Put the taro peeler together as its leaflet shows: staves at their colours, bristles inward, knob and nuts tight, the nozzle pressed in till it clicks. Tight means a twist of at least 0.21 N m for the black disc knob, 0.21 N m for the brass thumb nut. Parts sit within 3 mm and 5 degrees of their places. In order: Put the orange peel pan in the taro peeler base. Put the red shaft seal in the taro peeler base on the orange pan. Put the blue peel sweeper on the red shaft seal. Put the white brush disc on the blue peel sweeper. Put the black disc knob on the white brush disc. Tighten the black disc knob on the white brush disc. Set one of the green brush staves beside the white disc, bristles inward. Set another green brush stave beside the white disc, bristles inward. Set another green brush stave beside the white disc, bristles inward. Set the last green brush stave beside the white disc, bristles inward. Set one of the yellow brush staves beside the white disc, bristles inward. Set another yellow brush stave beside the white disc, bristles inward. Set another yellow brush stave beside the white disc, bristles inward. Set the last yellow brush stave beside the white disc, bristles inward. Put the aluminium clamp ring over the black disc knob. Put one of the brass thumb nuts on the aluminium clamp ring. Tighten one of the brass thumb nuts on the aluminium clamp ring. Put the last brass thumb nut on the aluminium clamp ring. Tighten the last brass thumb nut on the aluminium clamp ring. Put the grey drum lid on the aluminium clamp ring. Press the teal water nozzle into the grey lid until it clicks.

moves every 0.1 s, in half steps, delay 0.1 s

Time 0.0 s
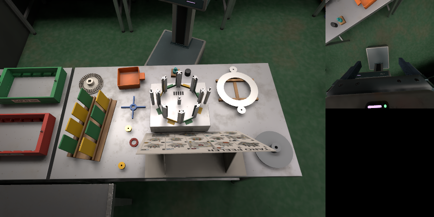C564 R469631471499600499409500540110e513534539

hold
R500494500
R500480500e500482500
R500464500e500464500
R500454500e500454500
R500460500e499456498
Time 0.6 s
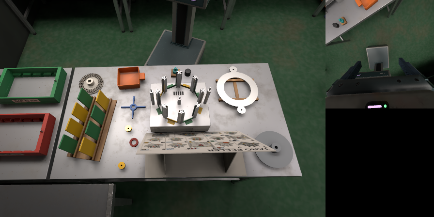C564 R469626471499600499409500540110e513531540

R500470500e499464496
hold
hold
hold
hold
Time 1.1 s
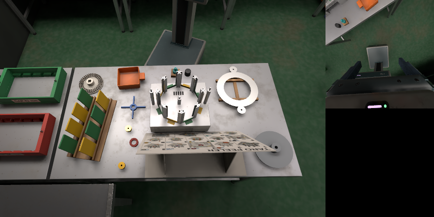C564 R469621471499600499409500540110e513524539

hold
R518524479500506500500
R537552457500512500460
R551570436500518500460
R557572430500520500460
R558574426500522500477
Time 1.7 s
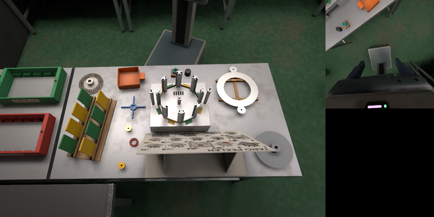C564 R475630463499600499412499547074e510524532

R557576424498522501500
R558578419498520501500
R558580419497520499500
R557580417497522499500
R556580420500522500500
